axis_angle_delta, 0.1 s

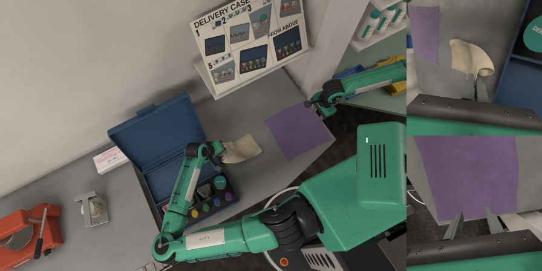R 436 -190 82, 0 14 -99, 100 0 0, 46. L 471 272 105, 2 -53 -85, 0 85 -53, 4. Base. Camera 55 383 1365, 39 -5 -92, -43 -89 -14

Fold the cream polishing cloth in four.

right position: 0.0 0.0 0.0
left position: 0.0 -0.2 0.0; rotation: 1.00 0.07 0.00 0.7; gripper: 0.6
base: 0.0 0.0 0.0
